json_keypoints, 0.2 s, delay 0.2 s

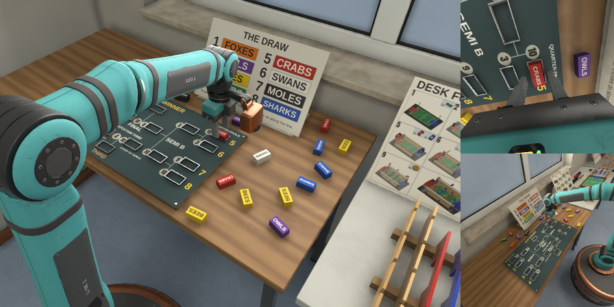R 642 197 850, 0 0 -100, 98 19 0, 42. Camera 108 -400 1556, 49 51 -71, 72 -69 0
{"arm": {"points": [642.2, 197.0, 969.5, 612.1, 190.9, 849.5, 672.6, 202.8, 849.5]}}

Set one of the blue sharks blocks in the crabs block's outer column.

{"arm": {"points": [655.3, 102.4, 993.7, 625.2, 95.6, 873.7, 685.6, 108.7, 873.7]}}
